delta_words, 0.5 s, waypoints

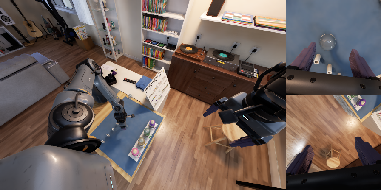R 253 311 97, 0 100 0, -42 0 91, 94. L -166 855 288, 0 100 0, 11 0 -99, 76. Base. Camera 1735, 0 81 58, 100 0 0

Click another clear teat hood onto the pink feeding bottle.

R right 0 tipaway 0 L left 15 down 32 away 13 tipaway 0 B500500500
